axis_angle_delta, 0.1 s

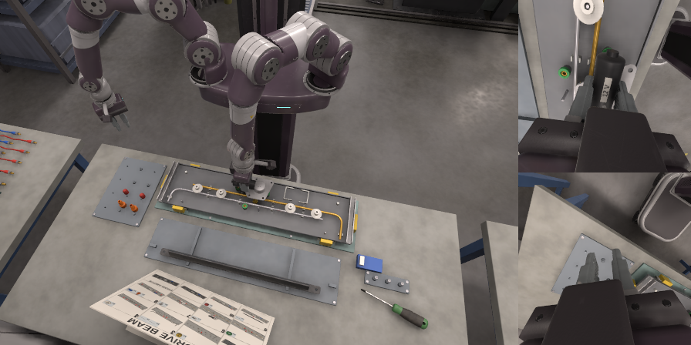R 168 -527 162, -1 1 -100, -59 81 1, 24. L 328 -38 95, -1 1 -100, -99 11 1, 33. Base. Camera 805 87 1015, -49 -8 -87, -12 99 -2

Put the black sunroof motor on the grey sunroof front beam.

right position: 0.0 0.0 0.0
left position: 0.0 0.0 0.1; rotation: -0.32 0.18 0.93 0.1; gripper: 2.3
base: 0.0 0.0 0.0
